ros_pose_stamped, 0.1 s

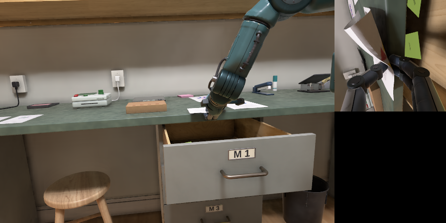R 490 329 190, 88 -1 -48, -48 1 -88, 0, tips 0 -10 123, 10 5 123, -10 6 123. Camera -228 532 336, 98 -8 -18, -9 -99 -5
pose: {position: {x: 0.4899, y: 0.3289, z: 0.1901}, orientation: {x: -0.604, y: 0.611, z: -0.365, w: 0.359}}
gripper: {position: 0.0003}
thumb: {thumb_x: 0.0000, thumb_y: -0.0096, thumb_z: 0.1229}
index: {index_x: 0.0097, index_y: 0.0047, index_z: 0.1231}
middle: {middle_x: -0.0097, middle_y: 0.0055, middle_z: 0.1233}

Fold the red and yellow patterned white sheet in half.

pose: {position: {x: 0.4929, y: 0.3283, z: 0.1907}, orientation: {x: -0.602, y: 0.612, z: -0.366, w: 0.360}}
gripper: {position: 0.0000}
thumb: {thumb_x: 0.0000, thumb_y: -0.0080, thumb_z: 0.1223}
index: {index_x: 0.0097, index_y: -0.0030, index_z: 0.1199}
middle: {middle_x: -0.0097, middle_y: -0.0095, middle_z: 0.1153}
